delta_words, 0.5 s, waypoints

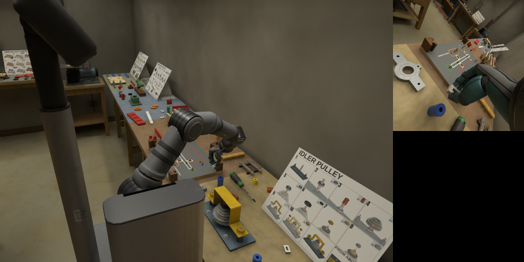R 95 645 1030, -1 100 0, -59 -1 81, 13, tips 13 24 104, 17 49 105, 3 50 105. Base. Camera 765, 1 42 91, 100 -2 0

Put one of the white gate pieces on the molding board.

R left 72 away 113 cw 8 close 13t501513496i500491497m500495498 B500500500
